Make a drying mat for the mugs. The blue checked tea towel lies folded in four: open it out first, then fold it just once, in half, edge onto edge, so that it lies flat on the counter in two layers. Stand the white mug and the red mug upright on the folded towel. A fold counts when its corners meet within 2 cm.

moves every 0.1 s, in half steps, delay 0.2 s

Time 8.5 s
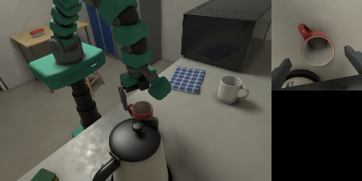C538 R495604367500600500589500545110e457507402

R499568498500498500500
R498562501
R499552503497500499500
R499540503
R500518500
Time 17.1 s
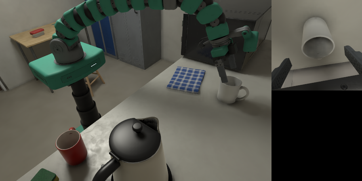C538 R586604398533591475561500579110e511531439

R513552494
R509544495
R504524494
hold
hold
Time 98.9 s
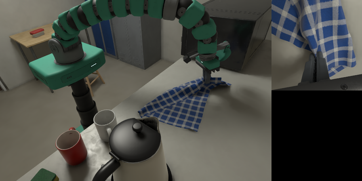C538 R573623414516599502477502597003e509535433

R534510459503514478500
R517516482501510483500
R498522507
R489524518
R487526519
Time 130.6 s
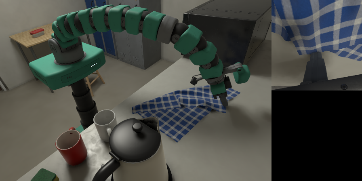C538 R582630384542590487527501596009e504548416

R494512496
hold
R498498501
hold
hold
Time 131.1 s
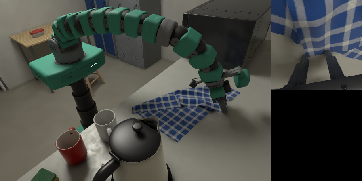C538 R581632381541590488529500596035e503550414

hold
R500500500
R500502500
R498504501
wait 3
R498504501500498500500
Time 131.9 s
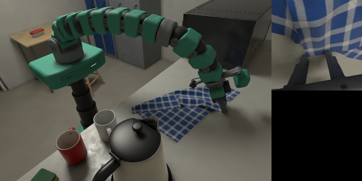C538 R581632380542590488529500596035e503550414

R498504501502498499500
hold
hold
R498504501501500502500
hold
hold
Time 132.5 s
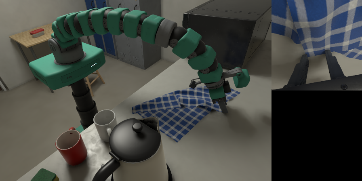C538 R581632380542590489528498596035e503550413

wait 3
R498504501500500500490
R498504501500500500490
R498504501501498502490
R500504500501498502490
R500504500500500500490
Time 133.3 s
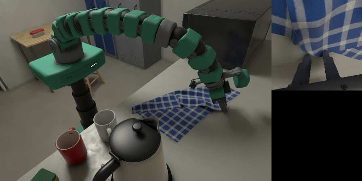C538 R581632380542590489528498596025e502550413

R498506501500500500492
R498506501501500502492
R498504501499500503492
R498504501498500501494
hold
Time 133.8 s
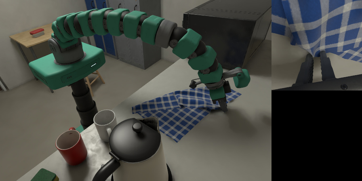C538 R581632380542590490527498596012e503551412

hold
hold
hold
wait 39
R499474511496496501500
R500450519492490503500
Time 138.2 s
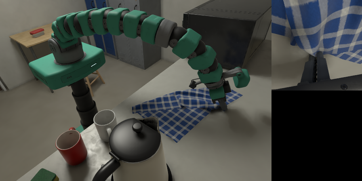C538 R581632380542590489528498596004e502550413

R500434523490488501500
R499440522492490501500
R501458515494494500500
hold
hold
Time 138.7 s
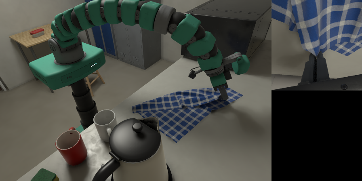C538 R581621384543589487521505598003e501540418

hold
hold
R498496501
hold
R498494501
R498496501
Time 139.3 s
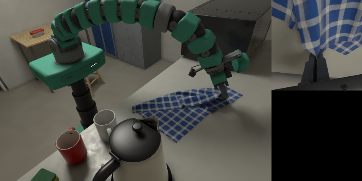C538 R581619385543589486520506598003e501538418

hold
hold
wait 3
R498472530494490500500
R496448563487480498500
R496436582484476497500
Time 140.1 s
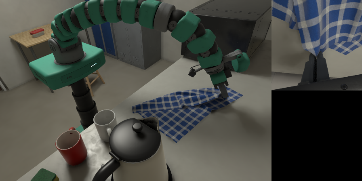C538 R580619385543589486519506598003e501538418

R497448584484476497500
R499460589485476499500
R496470594485478499500
R488482595487478498500
R484492594487478498500
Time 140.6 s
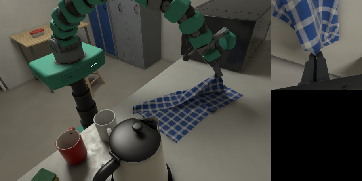C538 R580606407549586483498520598003e499522436

R474502591487480498500
R470514591485480499500
R467520589485480499500
R468530585485480501500
R468542581487480500500
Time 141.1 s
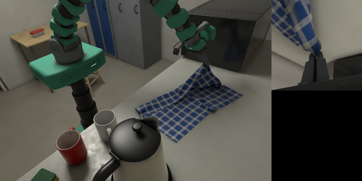C538 R574607431555582483480533592003e496515458

R470548574487480498500
R476552561487482498500
R482558546489486499500
R488556532494490500500
R490548520496494501500
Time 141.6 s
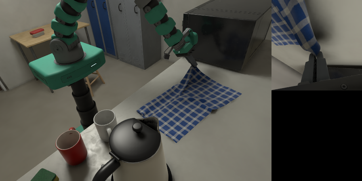C538 R567619449559579483466543584003e494517469

R494526508
R499506503
R499496503499500498500
hold
hold
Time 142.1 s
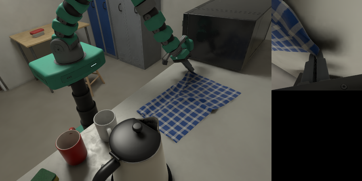C538 R566629453560578483462546580003e497524471

hold
R500498500
R497498503
R484498520502496499500
R469498540504492499500
R462498549504490499500
R463502546504492499500
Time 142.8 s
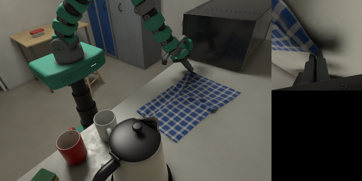C538 R564629455561578484462546580003e496524471

R477500531
R491498511501498502500
hold
hold
hold
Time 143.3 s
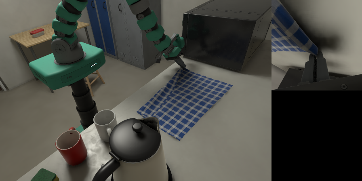C538 R557629464562577489458545579003e492522471

hold
R500500500
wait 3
R498498501500500500527
hold
hold
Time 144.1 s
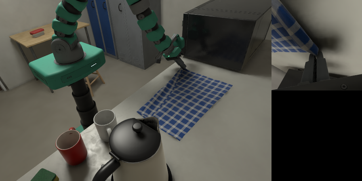C538 R557629464562578489458544579003e492522471

hold
R496492501
R478470499
R460448495501500502497
R454448469498498513500
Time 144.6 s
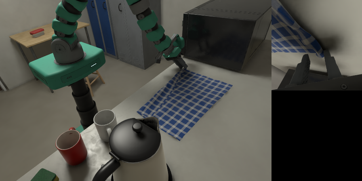C538 R557629464562578489457544579030e492522471

R461464441495496527500
R468472420493494534494
R466476414493494536493
R463484411495496535500
R463490411496496533496
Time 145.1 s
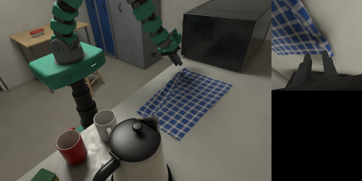C538 R548619455553584489450541577022e485509467

R463498409501496527500
R461502405505496521497
R457510405507496521500
R458514407506496519497
R458516409506496519500
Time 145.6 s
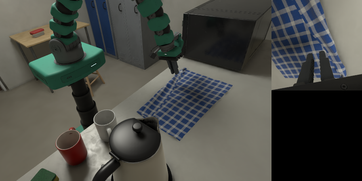C538 R537618429526596491436525573013e485507450

R456516409506496517500
R459514410506496517500
R456514409506498519497
R460514408506498517500
R461514416506496517500
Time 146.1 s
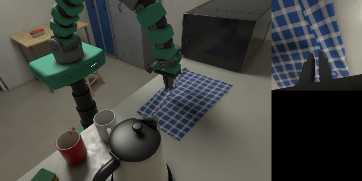C538 R527622407512599497431510571010e483512427

R474508448
hold
hold
R501496502498500501500
R500500500
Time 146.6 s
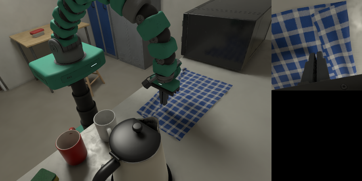C538 R518625387499600503429497570003e482519413

R501520502
R501540502
R501538502499500503500
R500522500
R500510500
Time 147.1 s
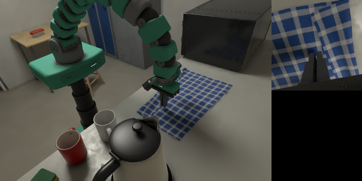C538 R519629388498600502429497570003e484522413

hold
hold
hold
hold
R498500501
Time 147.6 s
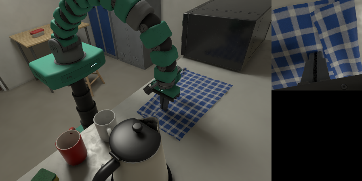C538 R519633388497600502429497570003e485525412

R498502501
R499504503
R499506503500500500522
R492506509499500498500
R484504516499500498540
R479504520499500498540
R479504518500500500532
R479504520
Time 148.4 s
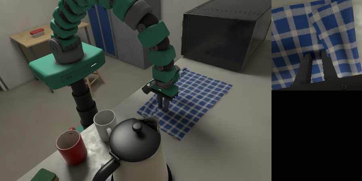C538 R518634389499600501429499570021e484524413

R483504518501500502521
R478504522501500502500
R477504520501500502521
R479504520
R484506516
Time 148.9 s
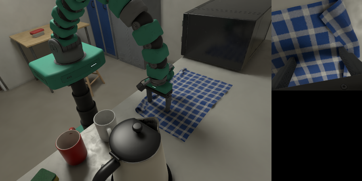C538 R513634394500600499429501570089e481521416

R487506513
hold
hold
hold
hold
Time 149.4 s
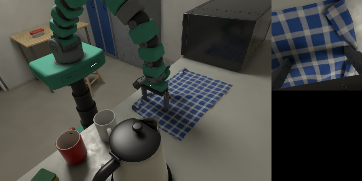C538 R510634396500600499429501570109e480519418

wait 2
R503470509501500502494
R509444520501500502490
R526452540500502500461
R541480558503502501460
R551496569503502503466
R551498569503502501460
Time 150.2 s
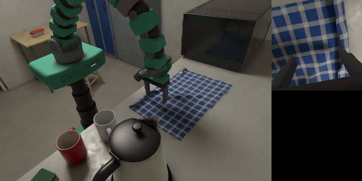C538 R513626401500600499429501571070e480514422

R553498569502504499471
R550496561
R531496540502502499500
hold
R498498501
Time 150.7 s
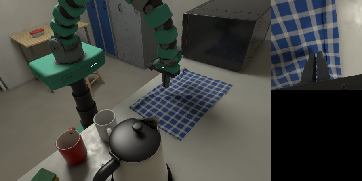C538 R526626418498600501431498572004e490515436

hold
R501500502
R503518503500498500500
R508538504
R505536502
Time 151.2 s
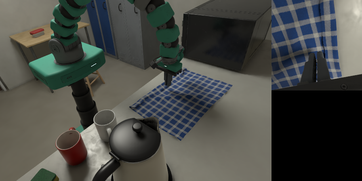C538 R528626420498600502431498573004e491516437

R503522501
R501508502
hold
hold
R498498501
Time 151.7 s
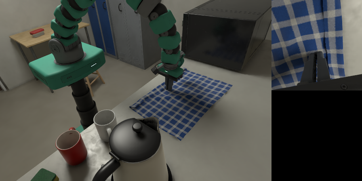C538 R529634421498600502431497572004e494521436

hold
R498500501
R500502500
R498506501
R496506501500500500524
R491504510498500501500
R482504517497500499540
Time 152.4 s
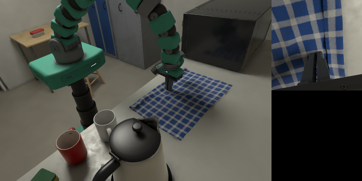C538 R529634421499600502431498572004e494521436

R478504522499500498525
R479504520500500500529
R480504522
R476504523501500502526
R476504523
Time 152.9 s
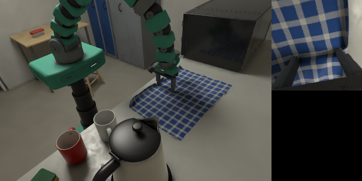C538 R525634425500600500430500572076e492519440

R479504520
R486504513
hold
hold
hold
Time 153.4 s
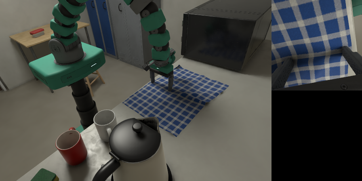C538 R521634429500600500430500572102e490517443

hold
R499468490500506500497
R500442475500512500490
R500450449500522500488
R501480430501532502487
R506494418500538500500
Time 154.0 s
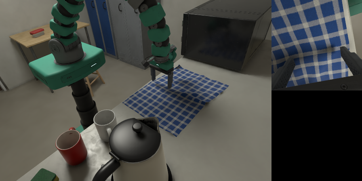C538 R521628427501600500434501575095e487513442

R506496418498540501491
R501498417498538501500
R505498416497538499491
R501496417497538499500
R503496416497538499491
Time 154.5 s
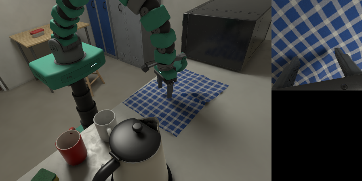C538 R522625406499600500462499592073e486515428

R503498416498538501500
R503498416498538501491
R504496418497538499500
R504496418497538499491
R502498419497538499500
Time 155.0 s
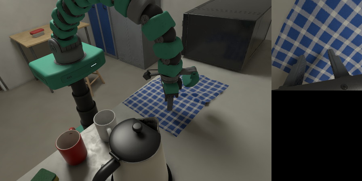C538 R523625381499600500500500600046e485522413

R504500420497536499500
R500524445497526499500
R502542470497514499500
R501540489
R499528498
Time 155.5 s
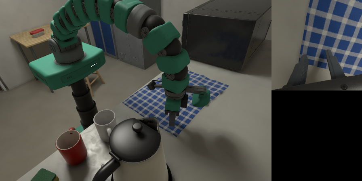C538 R524627363499600500529500596037e485531399

R499510503
hold
R500500500500500500497
R500500500500500500496
R500500500500500500508
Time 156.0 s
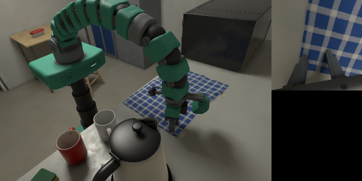C538 R524634362499600499531501595037e486537398

hold
hold
R500500500
R497500486
R494500470499502498500
R493502460
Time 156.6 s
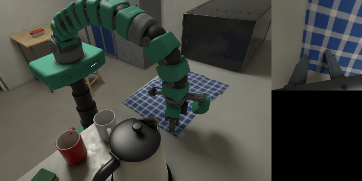C538 R524634362499600500531501595035e486537398

R493502462498502501500
R493502462498502501500
R492502465500504500500
R493502475
hold
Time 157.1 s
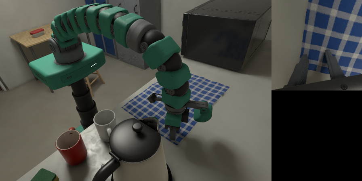C538 R523634352500600499533501595035e484541392

hold
hold
hold
R501462515
R503432533500504500500
R512438566498508501500
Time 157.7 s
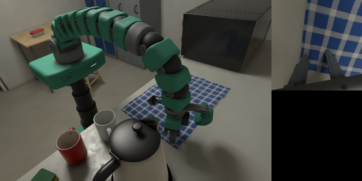C538 R523634349500600499534501594035e484543390

R518474591500512500500
R524492606501514502500
R519494610501516502500
R524494608500516500500
R522494609503514501500
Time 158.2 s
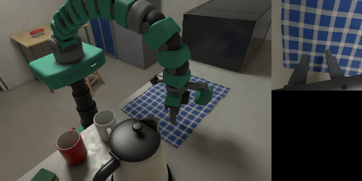C538 R526624364500600498540502592035e486528403

R522496609503514501500
R524492608500514500500
R520494609501514502500
R524496606503516501500
R524496608502516499500
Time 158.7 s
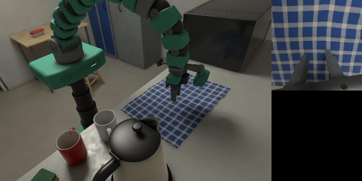C538 R532623396500600498554502584035e491520423

R522494607500514500500
R522494607500514500500
R524496606503514501500
R523498604503514501500
R523504604500514500500
